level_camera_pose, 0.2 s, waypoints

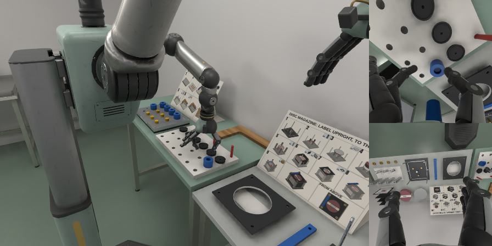R 314 123 399, 0 100 0, -50 0 87, 126, tips 0 -75 145, 23 74 147, 0 74 147, -23 74 147. L 95 546 850, -1 100 0, 97 1 -26, 55, tips 0 38 144, 23 -102 129, 0 -35 146, -23 -100 131. Base. Camera 622, 0 45 89, 100 -1 0
R578531350500600500450500587126t500500500i500500500m500500500r500500500 L524636462499600500597501474055t500500500i500500500m500500500r500500500 B500500500

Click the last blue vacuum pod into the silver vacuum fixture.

L527639456500600500597500474055r500498498
